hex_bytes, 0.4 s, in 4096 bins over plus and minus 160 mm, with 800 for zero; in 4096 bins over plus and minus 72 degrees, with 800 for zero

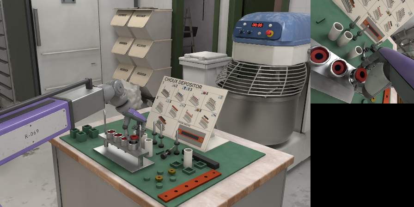R -88 524 1212, -5 98 -19, 81 15 57, 27, tips 15 26 121, 23 68 123, 7 67 123, -8 30 69, -17 31 61. Base. Camera 1550, 0 30 95, 100 0 0

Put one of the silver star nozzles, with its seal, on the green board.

7D179C69F800800800DE48017F380D80C80B8028008008007F67FB7E08028007E2800800800
